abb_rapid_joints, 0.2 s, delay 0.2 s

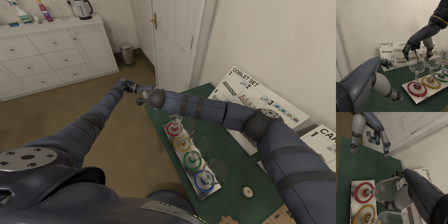R joints 75 -9 -92 82 36 -101 78, 501 123 177, 4 -30 -95, 100 8 2, 62, tips 14 9 124, 24 85 126, 7 86 126, -10 42 59, -21 41 53. L joints 41 33 -20 45 115 -89 -62, 569 251 143, -23 -72 -65, -57 65 -51, 92, tips 15 7 124, 24 -100 125, 6 -100 126, -10 -40 66, -21 -39 60. Torso joints 744. Base. Head 20 51. Camera 121 26 669, 59 21 -78, 34 -94 0
T_ROB_R: MoveAbsJ [75.0,-9.3,-92.1,82.2,35.6,-101.1,77.9], vmax, fine, tool0;
T_ROB_R: g_MoveTo 61.7;
T_ROB_R: Set_thumb [14.2,9.1,124.2];
T_ROB_R: Set_index [24.0,85.2,125.6];
T_ROB_R: Set_middle [6.5,86.4,125.6];
T_ROB_R: Set_ring [-10.4,41.9,58.6];
T_ROB_R: Set_little [-21.4,40.9,52.9];
T_ROB_L: MoveAbsJ [40.7,32.6,-20.4,45.0,115.5,-89.3,-62.0], vmax, fine, tool0;
T_ROB_L: g_MoveTo 92.3;
T_ROB_L: Set_thumb [14.9,7.2,124.5];
T_ROB_L: Set_index [23.8,-100.1,125.3];
T_ROB_L: Set_middle [5.8,-100.1,125.6];
T_ROB_L: Set_ring [-10.2,-40.0,65.9];
T_ROB_L: Set_little [-21.1,-39.4,59.5];
Set_torso [743.8];
Set_base [0.0,0.0,0.0];
Set_head [20.0,51.4];

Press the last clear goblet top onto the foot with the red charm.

T_ROB_R: MoveAbsJ [75.5,-9.5,-93.0,81.6,36.5,-100.1,78.4], vmax, fine, tool0;
T_ROB_R: g_MoveTo 46.3;
T_ROB_R: Set_thumb [14.2,14.7,124.3];
T_ROB_R: Set_index [23.9,83.1,125.6];
T_ROB_R: Set_middle [6.4,82.7,125.3];
T_ROB_R: Set_ring [-10.5,42.1,58.6];
T_ROB_R: Set_little [-21.7,41.3,52.7];
T_ROB_L: MoveAbsJ [40.7,32.6,-20.4,44.8,115.5,-89.3,-62.1], vmax, fine, tool0;
T_ROB_L: g_MoveTo 92.6;
T_ROB_L: Set_thumb [15.1,7.7,124.4];
T_ROB_L: Set_middle [5.8,-100.3,125.6];
T_ROB_L: Set_ring [-10.3,-39.9,65.8];
T_ROB_L: Set_little [-21.7,-39.4,59.1];
Set_head [19.9,51.4];
